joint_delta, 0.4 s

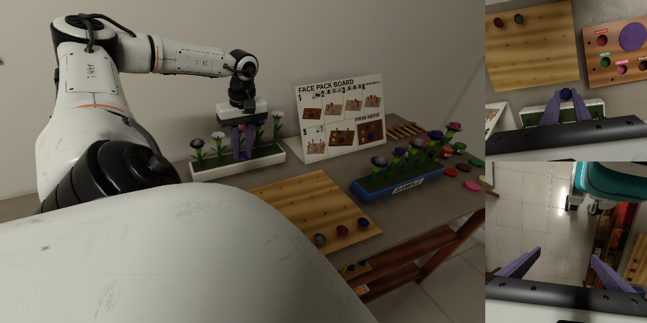R joints 99 42 -62 119 -65 115 -95, 331 -170 373, 0 0 -100, 0 100 0, 128. L joints 40 105 -55 94 -79 76 -99, 303 606 173, 0 0 -100, -100 1 0, 27. Torso joints 402. Base. Head 69 39. Camera 101 80 603, 28 72 -63, 93 -36 0

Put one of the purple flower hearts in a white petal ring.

R500499500500500500500500 L499480550290512586317473 B500500500
